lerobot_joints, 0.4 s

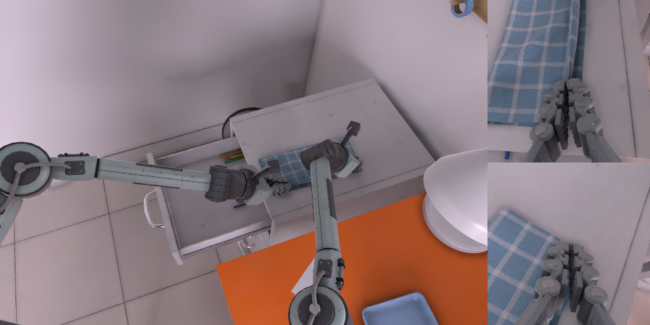R joints 92 12 -112 36 -110 56 67, 889 -243 137, 60 -33 -73, -48 -87 0, 2. L joints 106 9 -125 77 -105 27 54, 741 -98 136, 59 -40 -70, -56 -83 0, 1. Torso joints 159. Camera 296 -208 962, 48 24 -85, 43 -90 -1
{"right_j1.pos": 92.2, "right_j2.pos": 11.8, "right_j3.pos": -112.3, "right_j4.pos": 35.7, "right_j5.pos": -110.2, "right_j6.pos": 55.9, "right_j7.pos": 66.6, "right_grip.pos": 2, "left_j1.pos": 105.6, "left_j2.pos": 8.7, "left_j3.pos": -124.6, "left_j4.pos": 77.1, "left_j5.pos": -104.9, "left_j6.pos": 26.7, "left_j7.pos": 53.9, "left_grip.pos": 1, "t1.pos": 158.6}

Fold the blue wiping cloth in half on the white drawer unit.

{"right_j1.pos": 92.5, "right_j2.pos": 12.7, "right_j3.pos": -111.9, "right_j4.pos": 35.6, "right_j5.pos": -109.8, "right_j6.pos": 55.7, "right_j7.pos": 65.3, "right_grip.pos": 0, "left_j1.pos": 106.3, "left_j2.pos": 9.9, "left_j3.pos": -124.4, "left_j4.pos": 78.0, "left_j5.pos": -104.1, "left_j6.pos": 26.8, "left_j7.pos": 52.9, "left_grip.pos": 0, "t1.pos": 158.5}
